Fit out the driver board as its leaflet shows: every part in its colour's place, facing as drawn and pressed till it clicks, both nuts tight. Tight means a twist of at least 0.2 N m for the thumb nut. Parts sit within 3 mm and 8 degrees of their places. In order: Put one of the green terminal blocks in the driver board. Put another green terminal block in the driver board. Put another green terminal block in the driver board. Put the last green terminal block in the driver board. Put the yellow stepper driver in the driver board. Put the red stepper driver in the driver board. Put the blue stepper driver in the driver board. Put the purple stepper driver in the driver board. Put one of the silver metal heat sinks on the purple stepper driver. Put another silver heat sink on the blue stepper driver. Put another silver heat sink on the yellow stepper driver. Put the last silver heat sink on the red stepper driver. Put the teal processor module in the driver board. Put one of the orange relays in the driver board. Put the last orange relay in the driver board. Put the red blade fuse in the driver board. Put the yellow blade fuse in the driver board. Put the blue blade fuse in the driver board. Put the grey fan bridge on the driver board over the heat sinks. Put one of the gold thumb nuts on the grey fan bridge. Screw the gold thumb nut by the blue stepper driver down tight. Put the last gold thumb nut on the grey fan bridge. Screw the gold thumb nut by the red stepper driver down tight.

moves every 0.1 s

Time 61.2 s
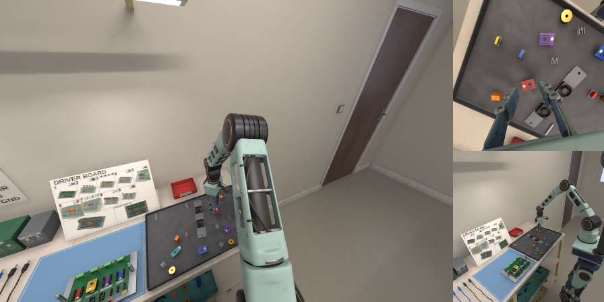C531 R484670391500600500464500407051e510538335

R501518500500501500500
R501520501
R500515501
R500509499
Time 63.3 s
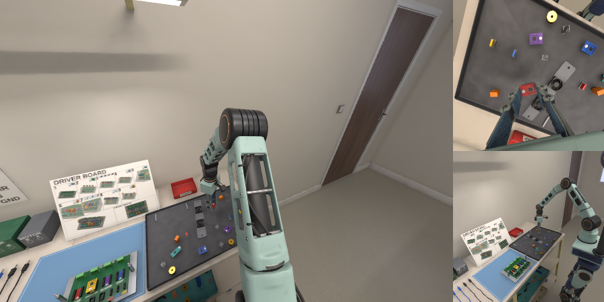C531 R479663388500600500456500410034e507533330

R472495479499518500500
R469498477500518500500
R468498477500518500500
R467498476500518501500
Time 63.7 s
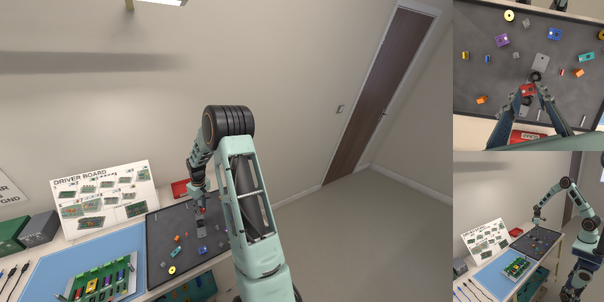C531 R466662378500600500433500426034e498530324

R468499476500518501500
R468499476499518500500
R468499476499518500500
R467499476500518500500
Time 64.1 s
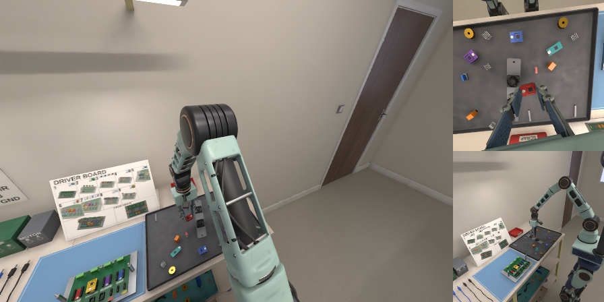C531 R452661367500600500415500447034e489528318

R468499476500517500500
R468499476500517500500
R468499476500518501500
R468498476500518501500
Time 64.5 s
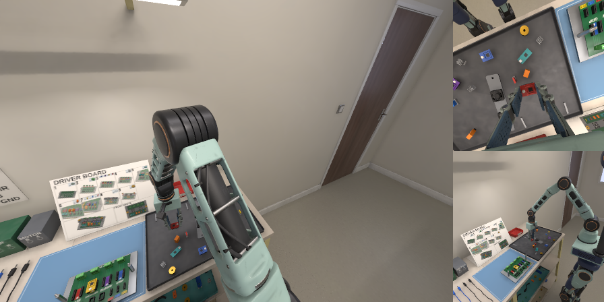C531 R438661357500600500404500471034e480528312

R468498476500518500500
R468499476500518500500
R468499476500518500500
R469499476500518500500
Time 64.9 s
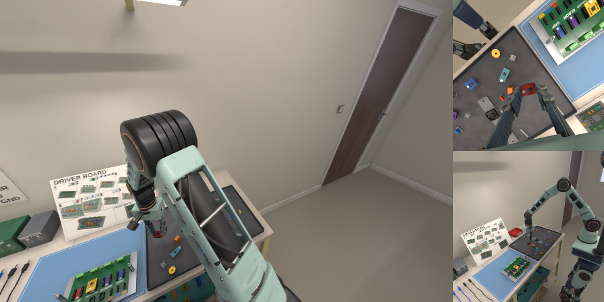C531 R424660346500600500400500499034e471529304

R467499476500518501500
R468499476500518501500
R468498476500517500500e484506487
R468499476500517500500
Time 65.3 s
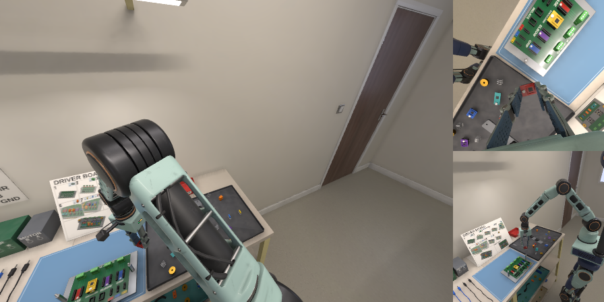C531 R410659336500600501403500526034e464531298

R467499476500518501500
R468499476500519501500
R468498477500518500500
R468499476499518500500
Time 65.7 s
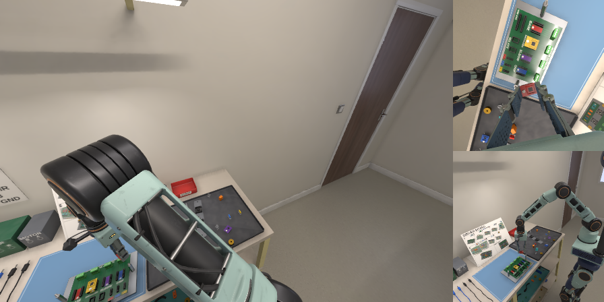C531 R395659326500600501414500551034e456535290

R468499476500518501500
R468499476500518501500
R468498476500518500500
R468499476500517500500
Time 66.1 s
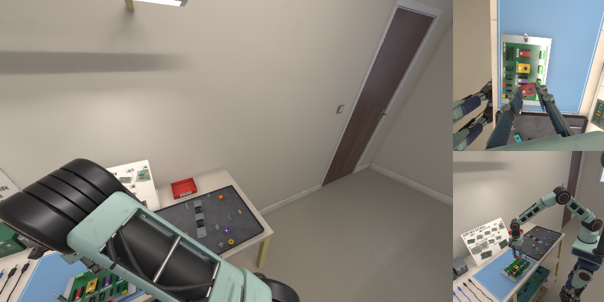C531 R381658315500600500432500573034e448541283

R470501477500517501500
R471503478500518501500
R477507484500515500500
R483512488500511500500
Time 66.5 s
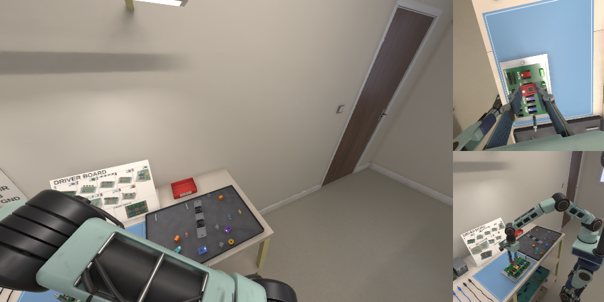C531 R369660306501600501452500588034e442549277

R489517492500506501500
R493519495
R496518497
R498515498
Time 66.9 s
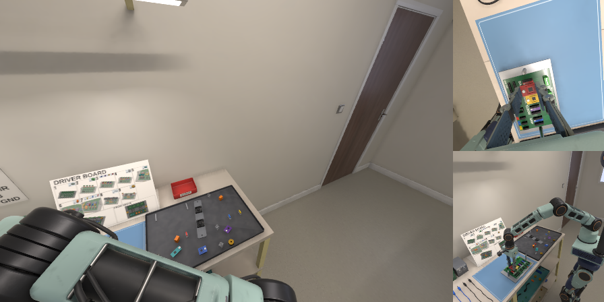C531 R366667303500600501457500590034e438555276

R499510499
R500506500
R500503501
R500502500
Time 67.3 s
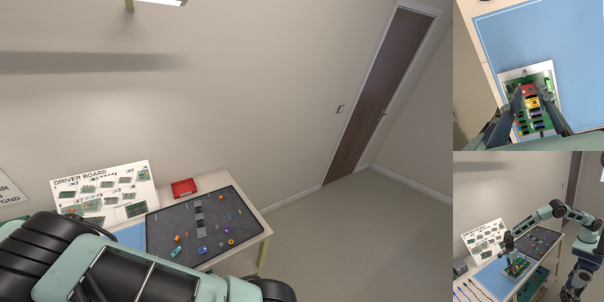C531 R365671303500600501457499590034e437557276

R500501500
hold
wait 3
R501501500500501499500
R502502501
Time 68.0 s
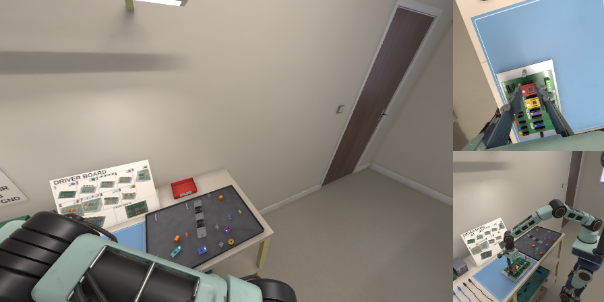C531 R365671303500600501457500590034e437557276

R501503501500501500500
R500503500
R500505500
R500507500
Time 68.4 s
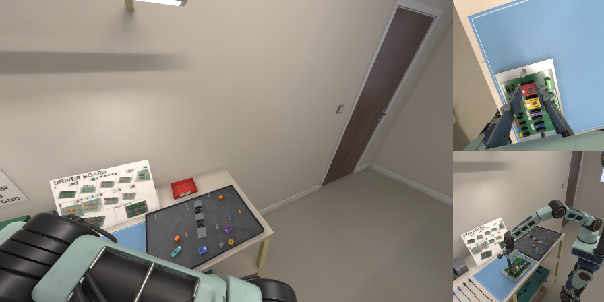C531 R366672303500600500458500591034e437558276

R502507499
R502507498
R501507500
R500507503
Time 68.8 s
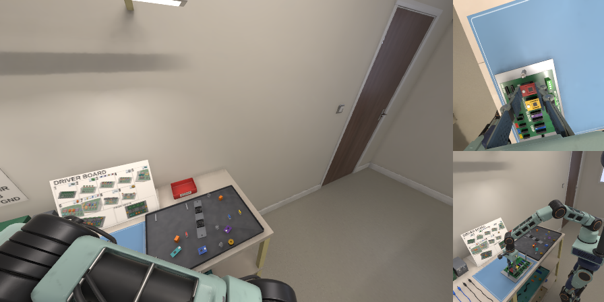C531 R365673303500600501458499591034e436558276

R500508503
R500509502
R501512501
R501514500
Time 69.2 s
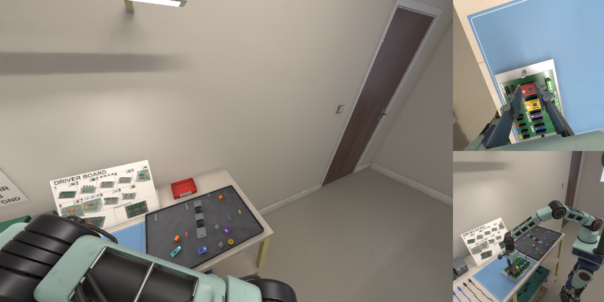C531 R365674304500600500458500591034e435559277

hold
hold
R501505500
R500499500
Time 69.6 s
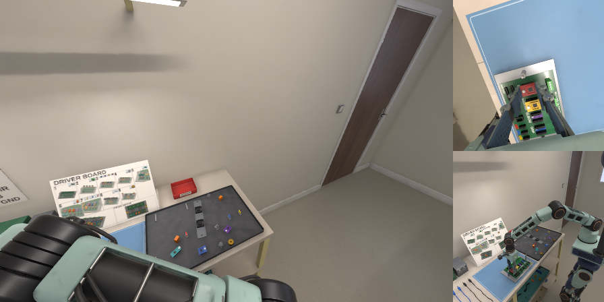C531 R365674303500600500458500591034e436559277

R500498500
hold
hold
R500498500500500500510
R500498500500500500508
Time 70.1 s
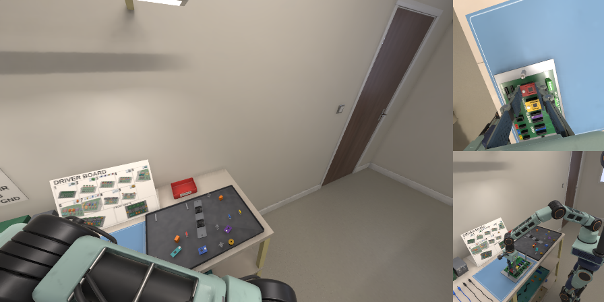C531 R366674303500600500458500591036e436559276

hold
hold
hold
hold
R501487500
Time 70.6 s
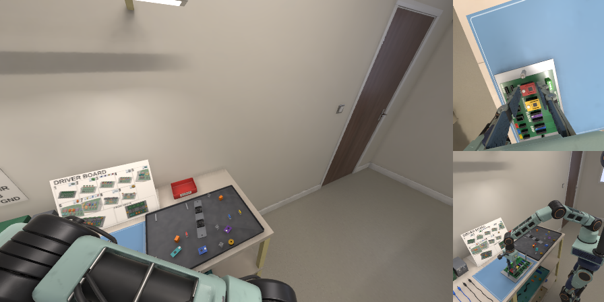C531 R365674303500600500458500591042e436559276

R503474501
R509469503500497500500
R518472506500493500500
R528482510500489500500
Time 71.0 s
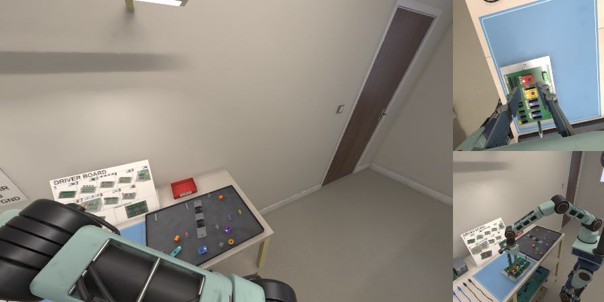C531 R370662305500600501454499589042e442549276

R535491512500484499503
R540498514500482499503
R541501514500482499500
R543502515500482499500
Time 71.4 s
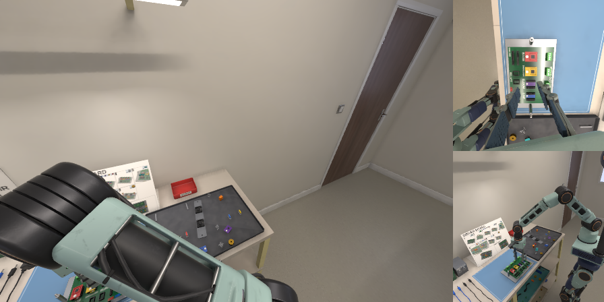C531 R387660311500600501433499574045e451537280

R542502514499483499500
R543502515500482499500
R543502515500482500500
R543502515500482499500
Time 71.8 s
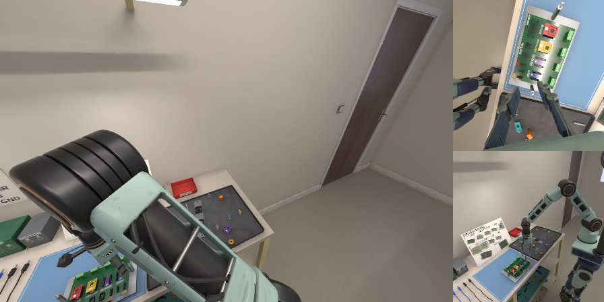C531 R405661317499600501415499553045e461529286

R542502515500483499503
R542502515500482499500
R543502515500482499500
R543502515500482499500
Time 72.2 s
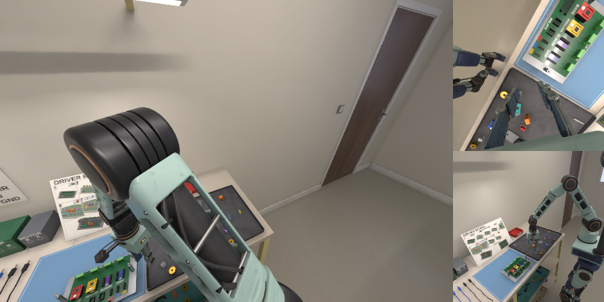C531 R424662323500600501404500528048e470524291

R543502515499482499500
R543502515499482500500
R543502515500482500500
R544502515500483499500
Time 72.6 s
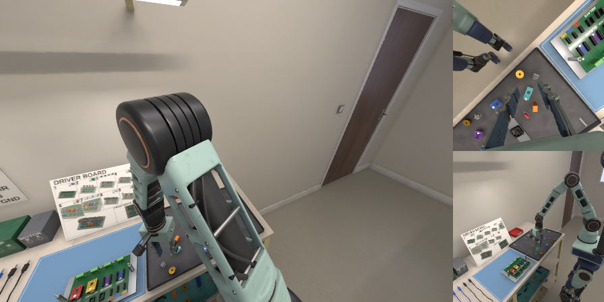C531 R443663330499600500400499501048e481520297

R542502515500483499503
R543502515500482499500
R543502515500482499500
R541504514500482499500
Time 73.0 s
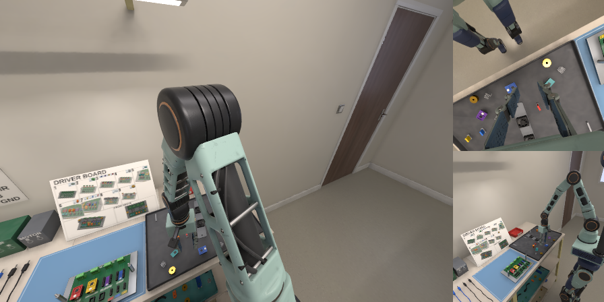C531 R461663336500600500403500474048e491518302

R536507512500483500500
R525513508500489500500
R513518505
R505514502500499499500
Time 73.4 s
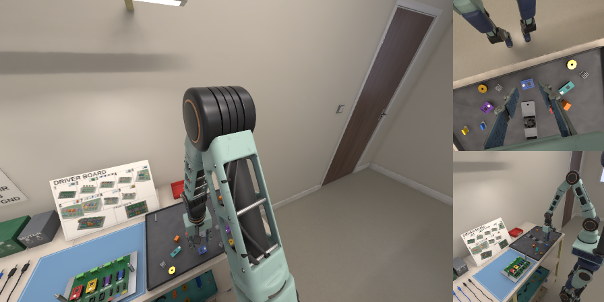C531 R473669340500600500409499458051e495520309

hold
R500500500
R499500500
hold
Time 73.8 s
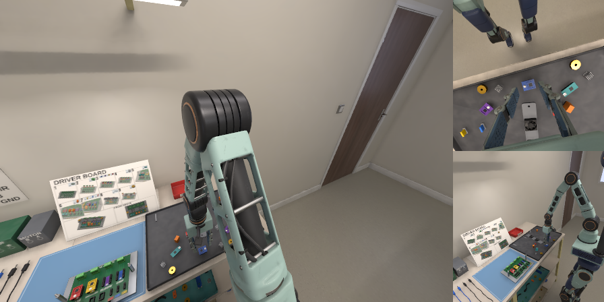C531 R473670340500600500409500458051e494520310

hold
hold
R500509500501501500500
R499518500
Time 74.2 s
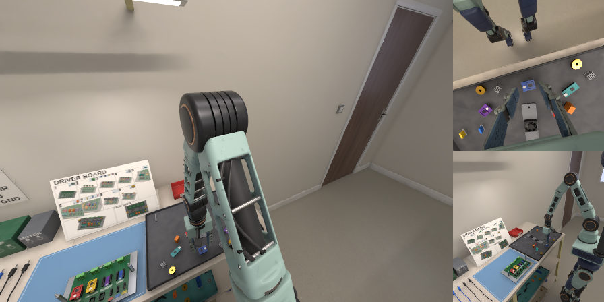C531 R473673340500600500409500459051e493521311

R499519499
R500515500
R501509500
R500504500
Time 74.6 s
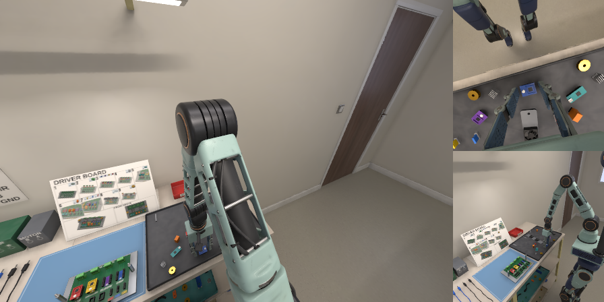C531 R473678340500600500409500459051e490525315

hold
hold
R500500500500500500460
R500500500499500500460
R500500500499500500460
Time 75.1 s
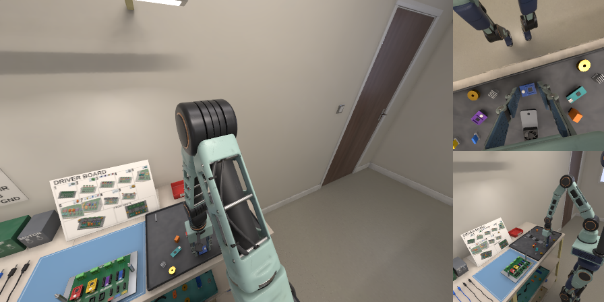C531 R473678340500600500409500459041e490526315

R500500500500500500460
R500500500501500500490
R500500500500500500490
R500500500500500500490
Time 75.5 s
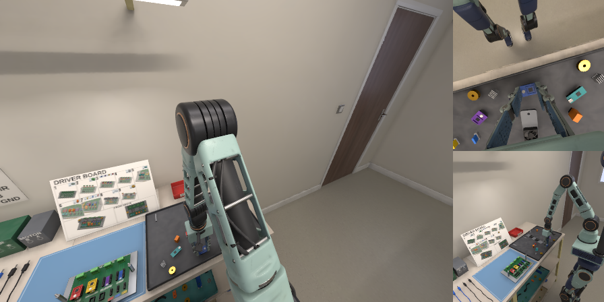C531 R473678340500600500409500459034e490526315

hold
hold
hold
hold
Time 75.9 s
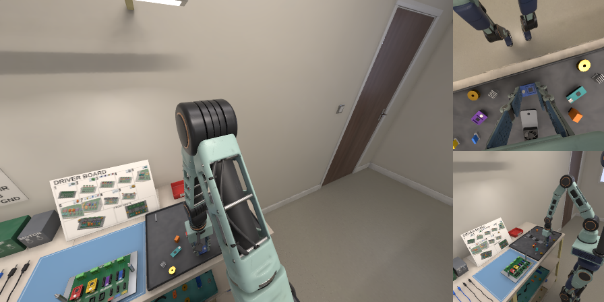C531 R473678340500600500409500459034e490526315

R500487500
R499473500
R493467497500502500500
R486468495499505500500
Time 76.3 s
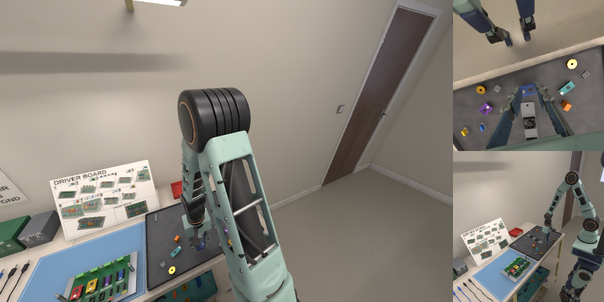C531 R471667339500600501408500461034e494520308

R480477494499511500500
R476487494500516500500
R472494493500519500500
R469497490500518500500
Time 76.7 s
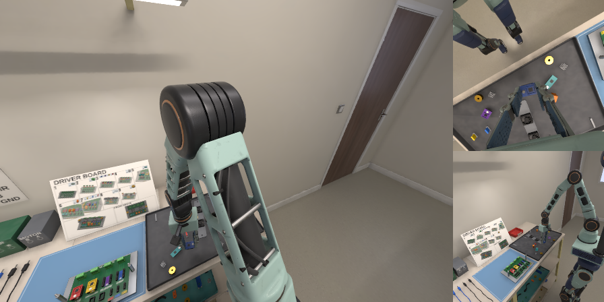C531 R460662336500600500401500484034e491517301

R468498490500518500500
R468498490500518501500
R467498491500519501500
R468498490500519500500
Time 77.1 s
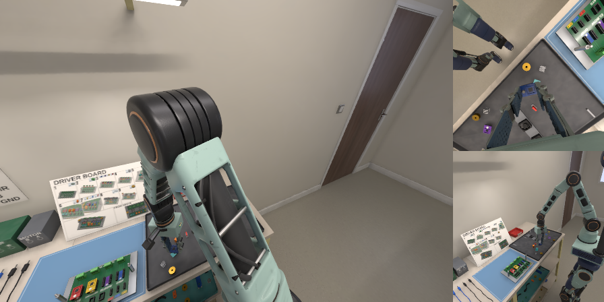C531 R447661332500600500400500508034e483519297

R468498490500519500500
R467498490500518501500
R467498490500518501500e485506495
R468498491500518501500e485507494
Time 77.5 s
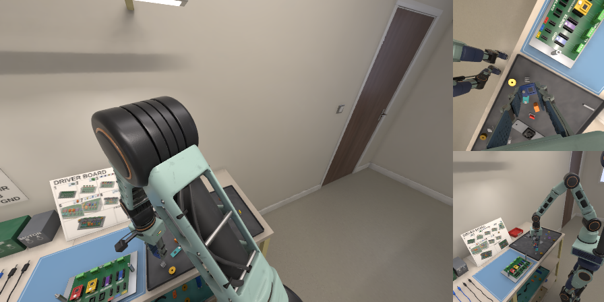C531 R431660328500600500408500539034e475521293

R468498491500518501500e483508492
R468498490500519500500e482509491
R468498490500519500500
R468499491500518501500
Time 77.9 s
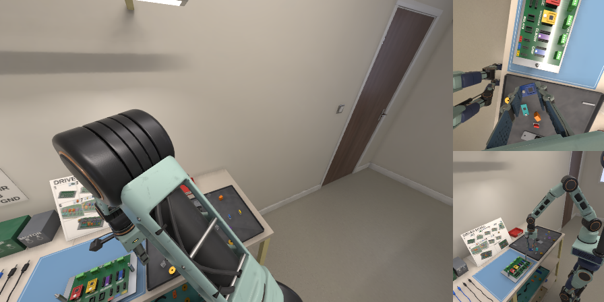C531 R417659324501600500423500563034e468525289

R468498490500518501500
R468498491500519501500
R469500491500519500500
R472502492500518500500
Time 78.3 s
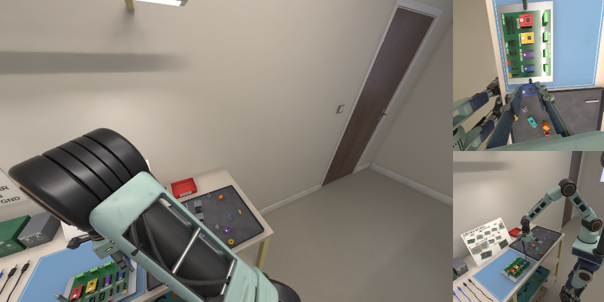C531 R404659320501600500444500583034e460530285

R477506493500515501500
R483510495501512501500
R487516496500507501500
R490520497
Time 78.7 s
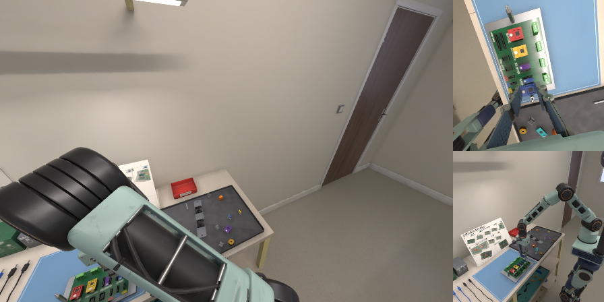C531 R396664318500600500457500590034e453535283

R494519499500500500500
R498514499
R500509499
R500506500
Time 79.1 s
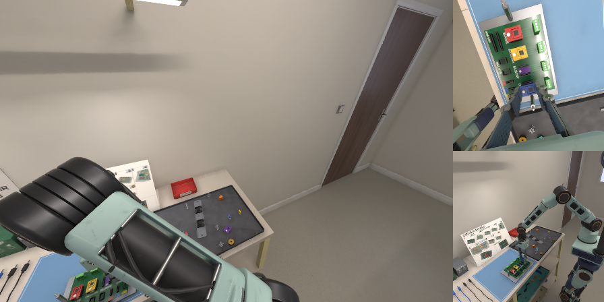C531 R395670317500600500457500590034e450539283

R500504500
R500503500
hold
hold
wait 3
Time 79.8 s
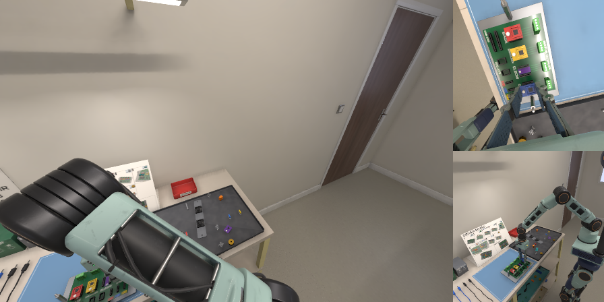C531 R395671317500600500457500590034e449540284

R501501500500501500500
R501503500
R500506500500501500500
R500508500
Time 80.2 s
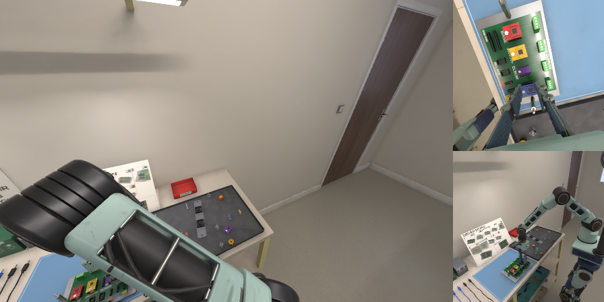C531 R395673317500600500458500591034e449541284

R501507499
R502506498
R501507500
R500507503
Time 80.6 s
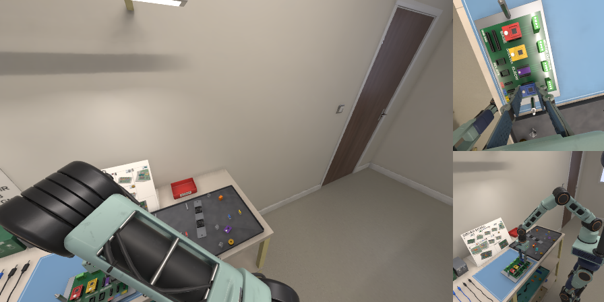C531 R395673317500600500458500591034e448541284

R500508503
R500509501
R501511500
R501513500
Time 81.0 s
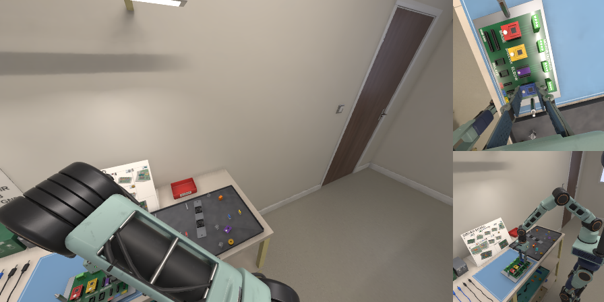C531 R395674318500600500458500591034e448542285

hold
hold
R501504500
R500499500
R500498500
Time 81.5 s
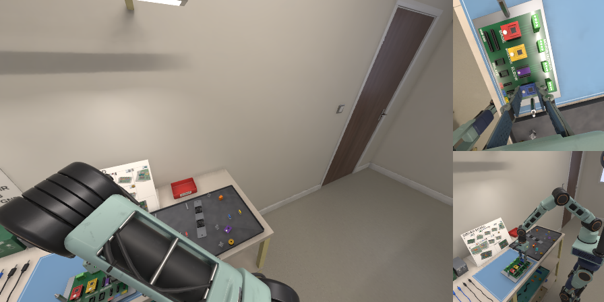C531 R395674317500600500458500591034e448542284

hold
hold
R500498500500500500510
R500498500500500500508
hold
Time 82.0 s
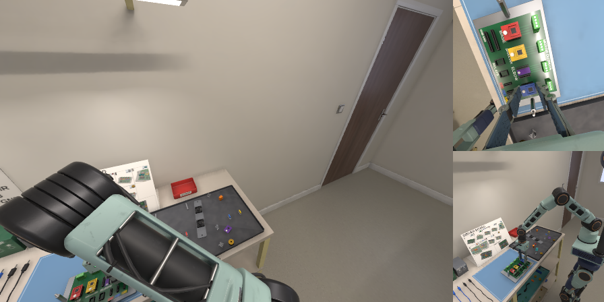C531 R395674317500600500458500591043e448542284

hold
hold
hold
R501487500
R503473501
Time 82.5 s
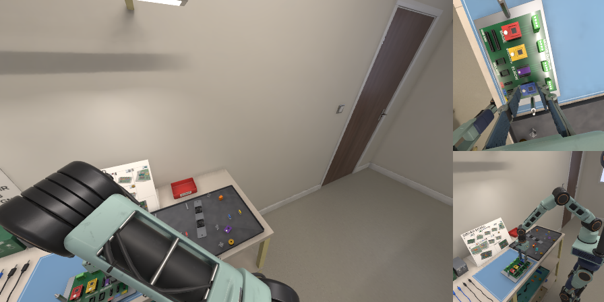C531 R396672317500600500458500591042e449540284

R512467505500503500500
R524471510500507500500
R536482517500511500500
R546494520499513499503
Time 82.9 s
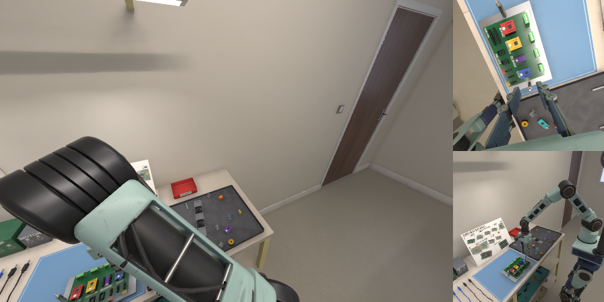C531 R405660322499600501467499594042e458530283

R549501522500514499500
R550502523500515499500
R551502523500515499500
R550502523500514500500
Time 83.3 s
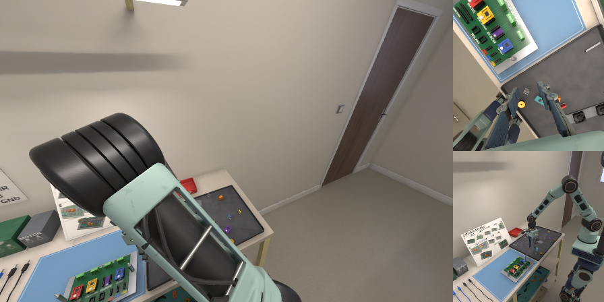C531 R427660331500600500488500599045e466525287

R550503523500514500500
R550503522500514499500
R549502522500515499503
R549502522500514499500
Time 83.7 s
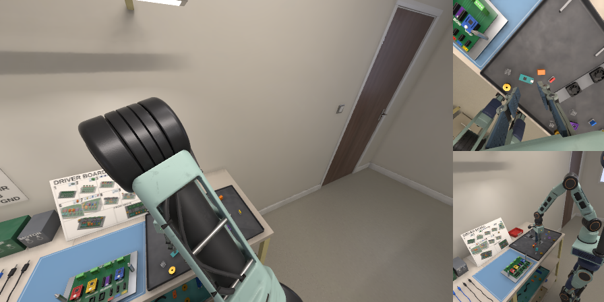C531 R449661341500600500510500599048e474522293

R550502523500514499500
R551503523500514499500
R549503522500514500500
R549502522500514500500
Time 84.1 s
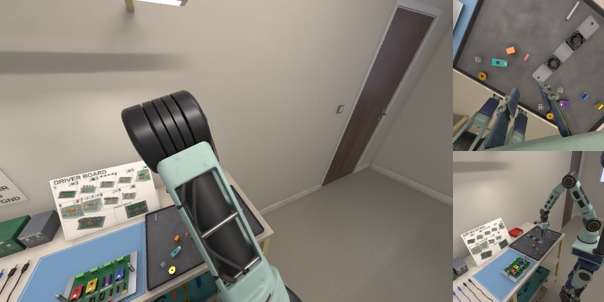C531 R471662351500600500531500595048e481521300

R550502523500514499503
R550503522500514499500
R549504522501515499500
R546507521501514500500
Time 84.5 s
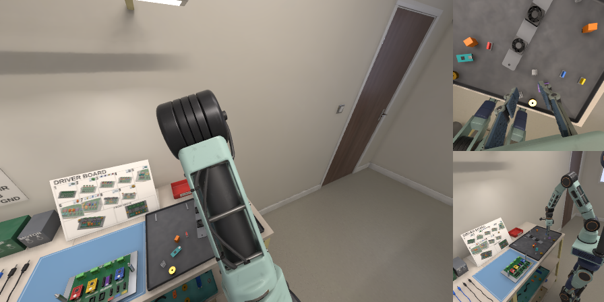C531 R493664360500600500552500586051e487523309

R531513514500509500500
R516518507500504499500
R505514503
hold
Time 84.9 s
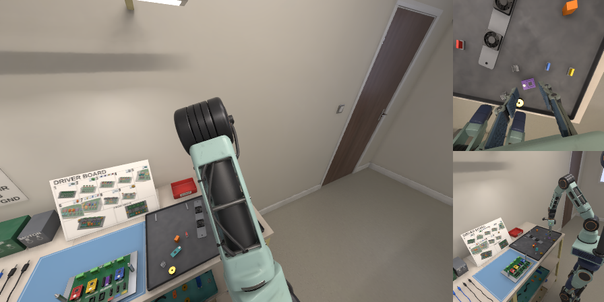C531 R502670364500600499559500581051e489527317

R499501500
hold
hold
hold
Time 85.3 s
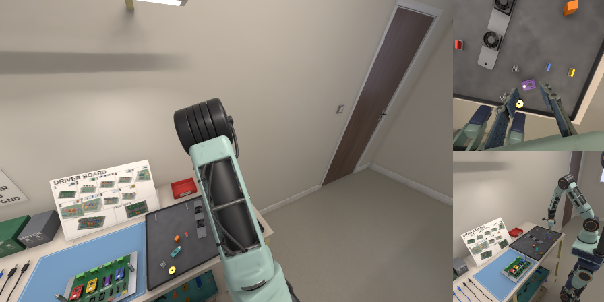C531 R502670364501600500559500581051e489527317

R500509500500501500500
R500517501
R500519501
R499515501
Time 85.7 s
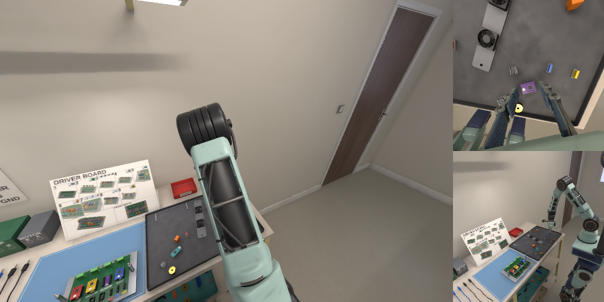C531 R501676365501600500559500580051e489530321

R500509499
hold
hold
R500500500
